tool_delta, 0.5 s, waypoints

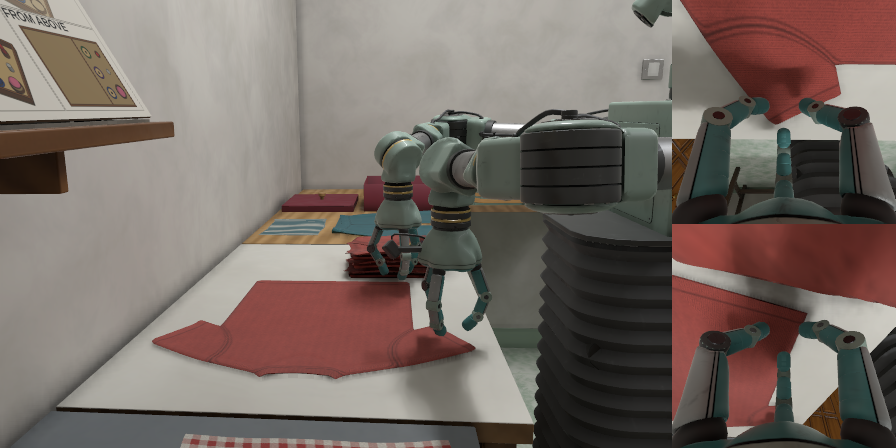R 122 327 1149, 0 100 0, 94 0 -34, 39, tips 0 -28 147, 24 14 146, -24 14 147. L 170 326 848, 0 100 0, -42 0 91, 40, tips 0 28 147, 24 -14 146, -24 -14 146. Base. Camera 368, 0 20 98, 100 2 0

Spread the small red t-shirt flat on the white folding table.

R500500507499499501501i500500500m499500500 L501500509500500500501t500500500i500500501m500500501 B500500500
